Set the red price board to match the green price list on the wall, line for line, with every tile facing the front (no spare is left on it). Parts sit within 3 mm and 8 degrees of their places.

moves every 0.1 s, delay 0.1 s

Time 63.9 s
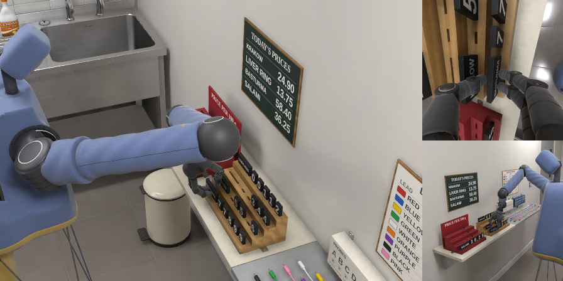C535 R502847664538591516416541464022t500476676i515521678m485521678e504718562

hold
Rt500504500i500496500m500497500
Ri500495500m500496500
Rt500504500i500495500
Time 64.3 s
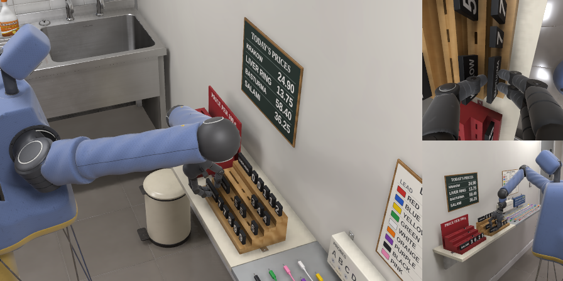C535 R502847664538591516416541464017t500479676i515519678m485519678e504719561

Rt500504500i500495500m500496500
Rt500505500i500495500m500496500
Rt500501500i500499500
Rt500502499i500498499m500501500
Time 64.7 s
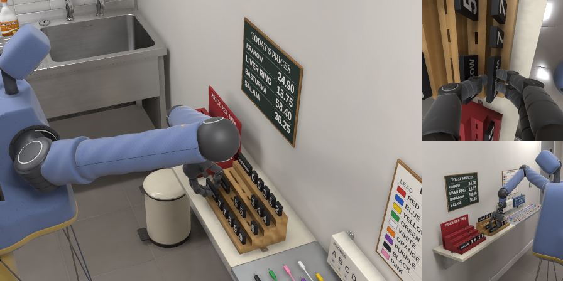C535 R502846664538591516416541464014t500480677i515516679m485516678e504718561

Rt500507497i500494497m500497498
Rt500513495i500490496m500492497
Rt500516493i500487495m500489496
R498498501t500515494
R498494501m500491497
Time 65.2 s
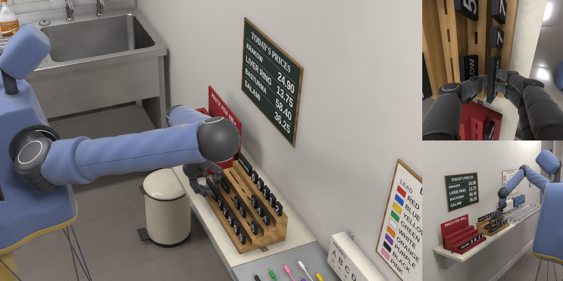C535 R502846664538591516416541464010t500482676i515515678m485515677e504718561

R499487501t500513495
R499478500m500490496
R498470502
R494462508e489476500
